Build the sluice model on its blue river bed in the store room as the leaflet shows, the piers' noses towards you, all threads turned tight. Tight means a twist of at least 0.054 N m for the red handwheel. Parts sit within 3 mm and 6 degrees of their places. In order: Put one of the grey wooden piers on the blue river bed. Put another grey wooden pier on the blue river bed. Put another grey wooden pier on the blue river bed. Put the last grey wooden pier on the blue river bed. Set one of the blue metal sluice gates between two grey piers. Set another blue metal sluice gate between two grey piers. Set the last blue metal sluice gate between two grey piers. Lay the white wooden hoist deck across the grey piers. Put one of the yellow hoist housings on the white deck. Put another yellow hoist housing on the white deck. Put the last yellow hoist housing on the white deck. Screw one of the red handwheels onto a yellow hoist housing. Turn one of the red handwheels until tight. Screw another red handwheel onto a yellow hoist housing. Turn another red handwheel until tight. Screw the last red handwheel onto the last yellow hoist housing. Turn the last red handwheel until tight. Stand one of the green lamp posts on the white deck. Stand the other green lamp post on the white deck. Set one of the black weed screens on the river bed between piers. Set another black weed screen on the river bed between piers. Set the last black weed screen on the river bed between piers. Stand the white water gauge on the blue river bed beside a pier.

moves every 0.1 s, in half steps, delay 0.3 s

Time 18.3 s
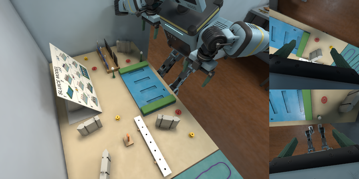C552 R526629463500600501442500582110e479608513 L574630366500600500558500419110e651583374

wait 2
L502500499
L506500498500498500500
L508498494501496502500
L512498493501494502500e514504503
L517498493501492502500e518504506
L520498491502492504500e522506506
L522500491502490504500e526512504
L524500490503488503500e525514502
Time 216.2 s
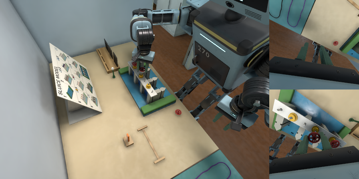C552 R514649398501600500406501534036e511608474 L588635308500600500435500576036e655598275

R496504502501498502500
R494508501
R494512501
R496512500
R497506499501500502500
hold
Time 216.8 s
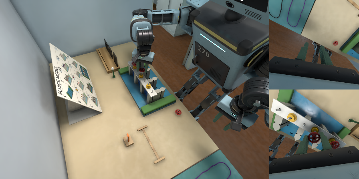C552 R514650398501600500406501533036e511608474 L588635308500600500435500576036e655598275

R500500500
hold
hold
R500504500
R500508500
R500510500
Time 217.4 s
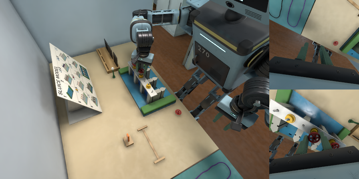C552 R513652398500600501406500533036e511609474 L588635308500600500435500576036e655598275

R500508500
R500506500
R500502500
hold
hold
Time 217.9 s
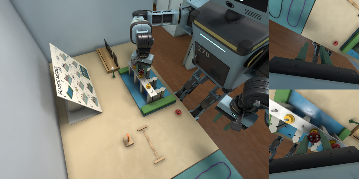C552 R513653398500600501406500533036e511610474 L588635308500600500435500576036e655598275

R500504500
R500506500
R502508499
R502508499500506500500
R502504499500532500500
R500502500500560500500
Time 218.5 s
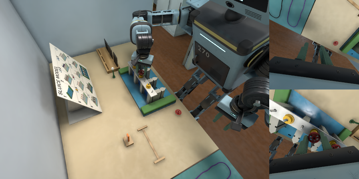C552 R513654398500600501406500533036e511610474 L588635308500600500435500576036e655598275

R500502500500584500500e500498500
R500502500500602500500
R500502500498608501500
R500502500498608501500
R500502500497610499500
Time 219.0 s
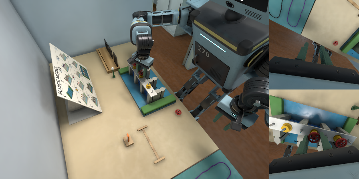C552 R513655398500600501427499568036e511611474 L588635308500600500435500576036e655598275

R500502500497610499500
R499502498498610501500
R499500498500610500500
R499500498498610501500
R500500500498610501500e501502502
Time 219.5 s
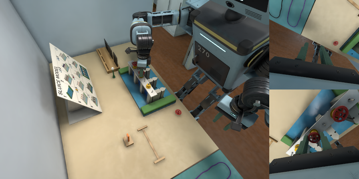C552 R513655399500600501522499597036e512612474 L588635308500600500435500576036e655598275

R500500500498608501500e499494503
R500500500498610501500e498480505
R500500500498610501500
R498500501498610501500
R500500500500610500500
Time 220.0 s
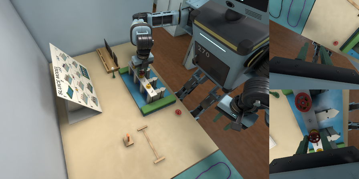C552 R513655398500600501596499529036e512613474 L588635308500600500435500576036e655598275

R500500500500610500500e499498498
R499500498500610500500
R500500500500608500500
R500500500500610500500
R500500500500610500500
